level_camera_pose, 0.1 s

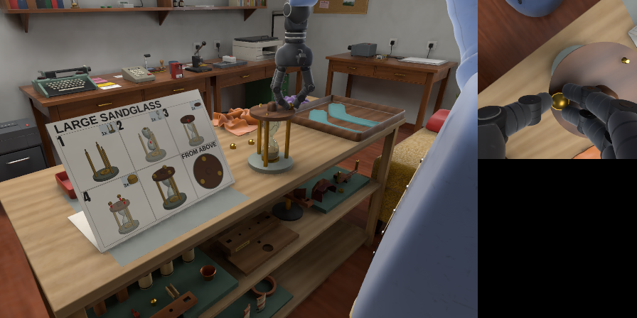R 162 278 977, 0 100 -1, -100 0 -7, 11, tips 0 -18 176, 15 15 178, -15 16 178. Base. Camera 493, 0 44 90, 100 1 0
R541570494500600499400500493011t500500500i500500500m500500500 B500500500

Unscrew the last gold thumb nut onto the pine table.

R540569494500600500408500461000t500513495i500490496m500489496
